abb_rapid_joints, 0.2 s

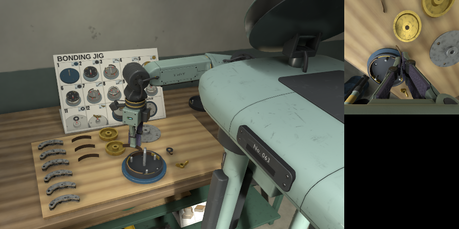R joints 35 108 -80 125 -70 88 40, 553 197 79, 0 0 -100, 78 -63 0, 2. Torso joints 611. Base. Camera -271 462 726, 77 -37 -52, -39 -92 8
MoveAbsJ [34.6,107.9,-79.9,124.5,-69.9,87.7,39.9], vmax, fine, tool0;
g_MoveTo 1.6;
Set_torso [610.9];
Set_base [0.0,0.0,0.0];

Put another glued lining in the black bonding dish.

MoveAbsJ [38.6,108.1,-78.6,127.1,-69.1,87.7,48.7], vmax, fine, tool0;
g_MoveTo 0.0;
Set_base [-0.1,0.1,0.0];
